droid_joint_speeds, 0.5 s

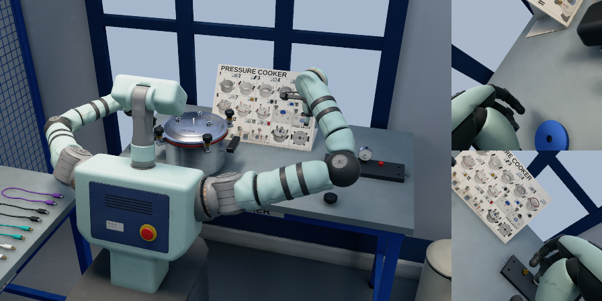R joints 80 105 -35 108 127 -98 61, 476 -378 1141, 0 0 -100, 100 1 0, 27, tips 13 12 91, 13 67 92, 5 36 63. L joints 76 63 -55 75 96 -65 27, 674 290 898, 0 0 -100, -94 33 0, 38, tips 13 -4 96, 13 -74 97, 6 -37 62. Torso joints 178. Base. Camera -988 -570 1924, 81 26 -52, 30 -96 -1

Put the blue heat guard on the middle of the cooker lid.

[0.01, 0.00, 0.00, 0.00, 0.00, -0.01, 0.01, 0.66, 0.000, 0.000, 0.000, 0.000, 0.000, 0.000, 0.000, 0.000, 0.000, -0.10, -0.06, -0.08, -0.05, -0.11, 0.21, -0.07, 0.57, 0.000, -0.006, -0.006, 0.000, 0.006, -0.006, 0.000, 0.000, 0.000, 0.000, 0.000, 0.000, 0.000]
